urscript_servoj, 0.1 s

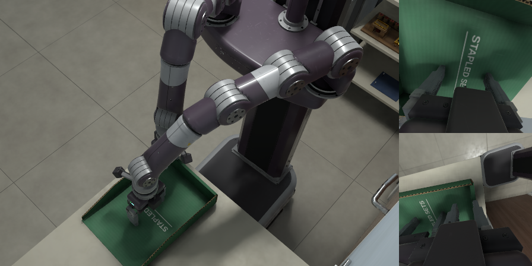R joints -21 63 -7 110 1 15 115, 425 -48 930, -1 0 -100, -100 8 1, 35. L joints -21 91 -6 48 0 48 109, 567 -6 875, 0 0 -100, 100 -3 0, 94. Torso joints 852. Base. Camera 964 441 2192, -44 -32 -84, -65 76 5
servoj([-0.3650, 1.1033, -0.1257, 1.9118, 0.0129, 0.2630, 2.0067]) # right
rq_move(159) # right
servoj([-0.3685, 1.5801, -0.1075, 0.8378, -0.0022, 0.8321, 1.9071]) # left
rq_move(1) # left
set_torso([0.852])
set_base([0.000, 0.000, 0.0000])

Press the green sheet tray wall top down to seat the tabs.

servoj([-0.3683, 1.0858, -0.1264, 1.9222, 0.0011, 0.2636, 2.0217]) # right
servoj([-0.3680, 1.6095, -0.1095, 0.8115, -0.0045, 0.8338, 1.9087]) # left
rq_move(0) # left
set_base([0.000, 0.000, 0.0001])
